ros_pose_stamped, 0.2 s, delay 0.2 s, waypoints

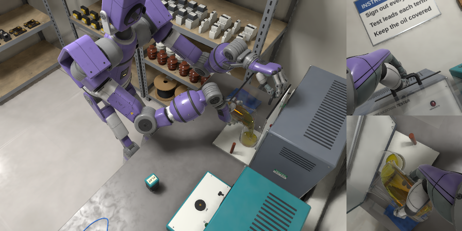R 571 184 946, 26 88 -40, 22 -45 -87, 70, tips 15 6 124, 21 90 125, 4 91 125, -12 93 122. L 696 127 1193, 71 -23 -67, -69 0 -73, 0, tips 15 -40 124, 20 -52 123, 5 -47 122, -12 -50 120. Camera 781 -561 1845, -38 48 -79, 79 62 0
right_pose: {position: {x: 0.5714, y: 0.1835, z: 0.9458}, orientation: {x: -0.835, y: -0.025, z: -0.169, w: 0.523}}
right_gripper: {position: 0.0699}
right_thumb: {thumb_x: 0.0150, thumb_y: 0.0058, thumb_z: 0.1241}
right_index: {index_x: 0.0210, index_y: 0.0902, index_z: 0.1252}
right_middle: {middle_x: 0.0037, middle_y: 0.0912, middle_z: 0.1253}
right_ring: {ring_x: -0.0124, ring_y: 0.0928, ring_z: 0.1216}
left_pose: {position: {x: 0.6961, y: 0.1267, z: 1.1929}, orientation: {x: -0.612, y: 0.678, z: -0.352, w: 0.205}}
left_gripper: {position: 0.0000}
left_thumb: {thumb_x: 0.0148, thumb_y: -0.0402, thumb_z: 0.1237}
left_index: {index_x: 0.0197, index_y: -0.0517, index_z: 0.1231}
left_middle: {middle_x: 0.0051, middle_y: -0.0470, middle_z: 0.1217}
left_ring: {ring_x: -0.0117, ring_y: -0.0505, ring_z: 0.1201}

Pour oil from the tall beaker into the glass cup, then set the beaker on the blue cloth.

right_pose: {position: {x: 0.5723, y: 0.1828, z: 0.9493}, orientation: {x: -0.836, y: -0.010, z: -0.149, w: 0.528}}
right_gripper: {position: 0.0549}
right_thumb: {thumb_x: 0.0174, thumb_y: 0.0415, thumb_z: 0.1190}
right_index: {index_x: 0.0209, index_y: 0.0680, index_z: 0.1242}
right_middle: {middle_x: 0.0038, middle_y: 0.0782, middle_z: 0.1242}
right_ring: {ring_x: -0.0119, ring_y: 0.0875, ring_z: 0.1217}
left_pose: {position: {x: 0.6937, y: 0.1273, z: 1.1951}, orientation: {x: -0.611, y: 0.677, z: -0.354, w: 0.208}}
left_gripper: {position: 0.0008}
left_thumb: {thumb_x: 0.0150, thumb_y: -0.0545, thumb_z: 0.1184}
left_index: {index_x: 0.0206, index_y: -0.0445, index_z: 0.1197}
left_middle: {middle_x: 0.0047, middle_y: -0.0425, middle_z: 0.1184}
